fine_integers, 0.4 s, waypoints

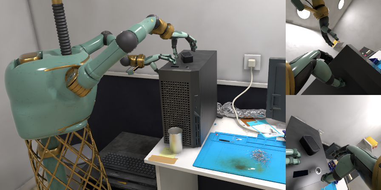R 519 -93 1182, 25 1 -97, 97 4 25, 62, tips 13 2 104, 18 77 105, 3 77 105. L 473 -7 1093, 65 -38 -66, -57 33 -75, 65, tips 13 -2 105, 17 -79 105, 3 -79 105. Camera 8 -1254 1520, 24 89 -38, 95 -30 -9
51919,-9350,118176,20503,21273,2624,6235,1251,183,10435,1781,7658,10519,303,7697,10516,47339,-724,109299,-12662,22062,-9970,6497,1257,-163,10464,1749,-7925,10506,339,-7914,10504

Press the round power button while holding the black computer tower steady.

52232,-9331,118008,20549,21270,2598,6284,1259,118,10476,1776,7706,10564,307,7701,10511,47570,-761,108962,-12701,22166,-9852,4810,1255,-838,10464,1747,-7326,10511,338,-7411,10507
